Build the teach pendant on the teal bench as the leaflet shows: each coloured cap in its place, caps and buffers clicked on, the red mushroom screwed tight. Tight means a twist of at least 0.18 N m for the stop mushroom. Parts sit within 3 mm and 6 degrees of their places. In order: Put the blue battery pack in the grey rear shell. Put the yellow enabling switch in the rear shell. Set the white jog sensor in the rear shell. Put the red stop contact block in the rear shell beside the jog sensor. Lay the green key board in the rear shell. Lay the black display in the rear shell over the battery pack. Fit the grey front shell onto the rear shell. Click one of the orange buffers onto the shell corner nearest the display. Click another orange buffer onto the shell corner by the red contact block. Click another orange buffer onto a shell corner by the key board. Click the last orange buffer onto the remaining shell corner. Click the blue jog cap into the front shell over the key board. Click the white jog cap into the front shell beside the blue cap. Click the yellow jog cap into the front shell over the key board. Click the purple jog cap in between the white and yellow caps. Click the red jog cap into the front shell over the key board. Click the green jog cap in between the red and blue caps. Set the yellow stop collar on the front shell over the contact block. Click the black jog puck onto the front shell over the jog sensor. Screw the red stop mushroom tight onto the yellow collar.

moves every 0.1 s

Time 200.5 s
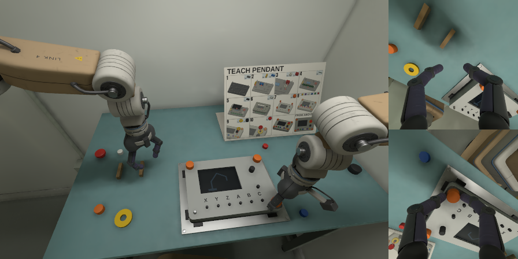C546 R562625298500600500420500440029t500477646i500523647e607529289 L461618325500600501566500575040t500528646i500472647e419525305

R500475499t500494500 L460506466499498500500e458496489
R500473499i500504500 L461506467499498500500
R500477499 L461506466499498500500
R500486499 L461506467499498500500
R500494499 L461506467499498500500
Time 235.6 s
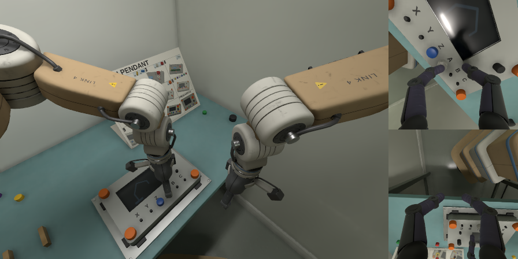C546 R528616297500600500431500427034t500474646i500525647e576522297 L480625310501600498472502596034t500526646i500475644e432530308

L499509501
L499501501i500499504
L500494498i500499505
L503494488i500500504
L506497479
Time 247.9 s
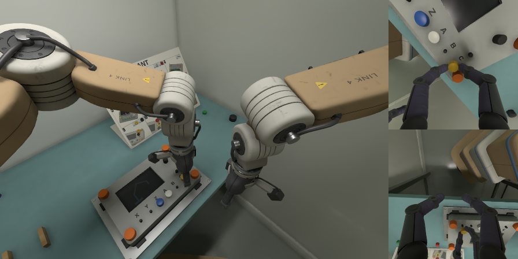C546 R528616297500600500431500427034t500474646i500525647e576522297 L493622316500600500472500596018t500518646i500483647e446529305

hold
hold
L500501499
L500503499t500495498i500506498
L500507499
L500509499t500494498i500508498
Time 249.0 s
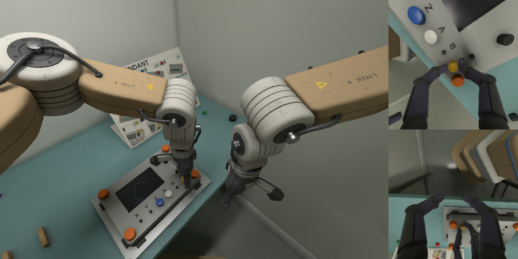C546 R528616297500600500431500427034t500474646i500525647e575522297 L493626316500600500472500596017t500517646i500483647e446532306

Lt500499500i500502500
L499498499t500501500i500499500
Lt500503500i500497500
L499497499t500505500i500495500
L499492501t500507500i500492500
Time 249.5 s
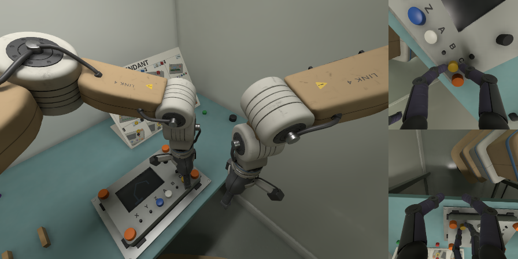C546 R528616297500600500431500427034t500474646i500525647e575522297 L493626316500600500472500596024t500521646i500480647e446532306

L498487504i500494500
L496489512
L494496517i500500499
L495503513
L498508504
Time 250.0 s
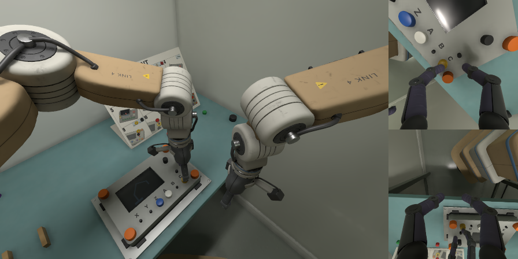C546 R528616297500600500431500427034t500474646i500525647e576522297 L491623322500600500472500596034t500526646i500475646e445530305

L499509500
L499511500
L499511500i500499503
L499508501
L499500501i500498505
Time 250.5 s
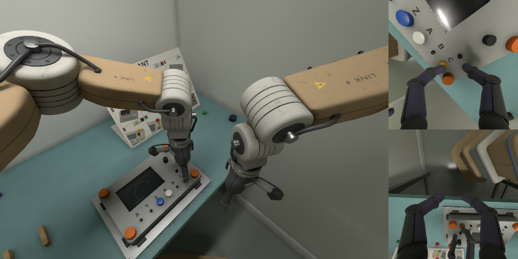C546 R528616298500600500431500427034t500474646i500525647e576522298 L491625323501600498473502596033t500526646i500476643e446532307

L500494498
L503494488i500499504
L506497479
L505504481i500500499
L502511489i500501498
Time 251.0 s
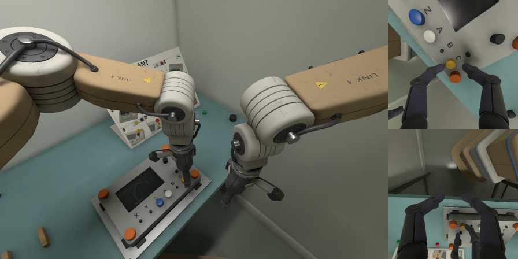C546 R528616297500600500431500427034t500474646i500525647e576522297 L493624316500600500472500596035t500526646i500474648e446531306

L500509496
hold
hold
L500499499
hold
Lt500494500i500505500
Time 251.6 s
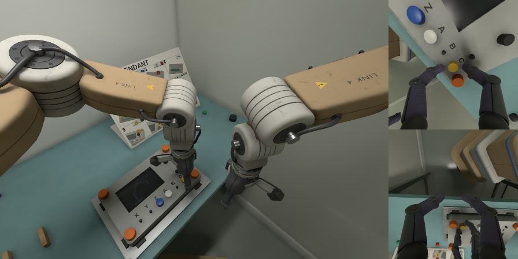C546 R528616297500600500431500427034t500474646i500525647e576522297 L493627316500600500472500596034t500526646i500475647e446533306

hold
Lt500494500i500505500
Lt500494500i500505500
Lt500495500i500505500
Lt500497500i500505500
Lt500497499i500503499
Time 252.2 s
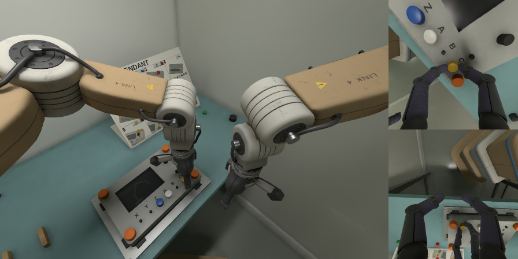C546 R528616297500600500431500427034t500474646i500525647e576522297 L493627316500600500472500596017t500517646i500483647e446533306

Lt500493497i500509496
Lt500489495i500515494
Lt500488495i500516493
Li500516494
L499497498
L499496499
L499496499
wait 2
Lt500494498i500509497
L500498499t500501500i500501500
Lt500502500i500498500
L499497499t500504500i500496500
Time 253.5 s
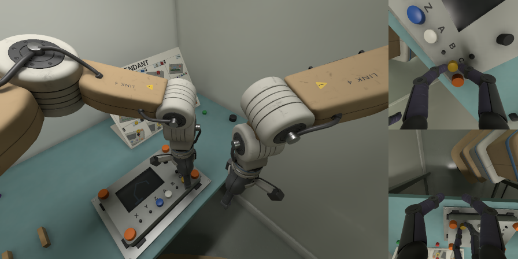C546 R528616297500600500431500427034t500474646i500525647e576522297 L493626316500600500472500596020t500518646i500481647e446533306

L498489499t500508500i500492500
L493483498i500494500
L478483497
L462487497i500499500e465487502
L451492496
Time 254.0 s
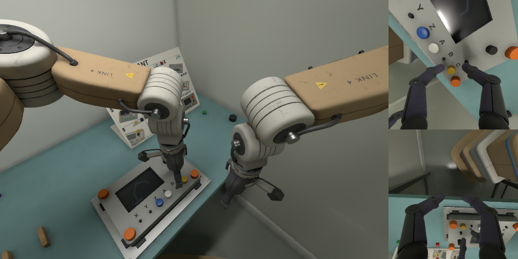C546 R528616297500600500431500427034t500474646i500525647e575522297 L484620315500600500472500596034t500526646i500475647e437527306

L447496496
L446499496
L445499495
L445499495
L446499495
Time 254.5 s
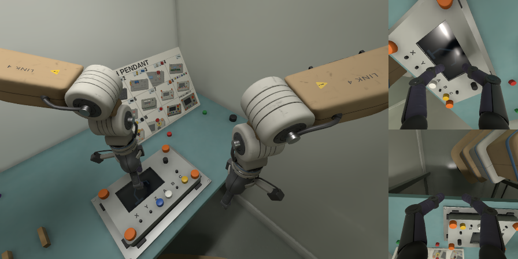C546 R528616297500600500431500427034t500474646i500525647e576522297 L456619313501600500472500596034t500526646i500475647e409526302

L447499496e457498481
L446498496
L447498496
L447499495
L448499495
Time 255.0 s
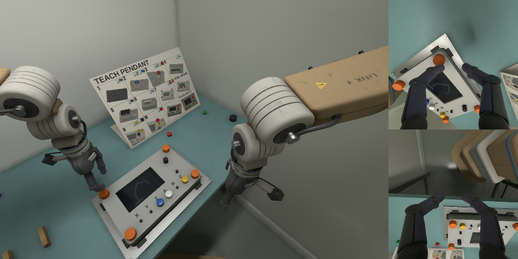C546 R528616297500600500431500427034t500474646i500525647e576522297 L428620312501600500472500596034t500526646i500475647e385527289

L446498496
L447498496
L447498496
L447499495e479505469
L446499495
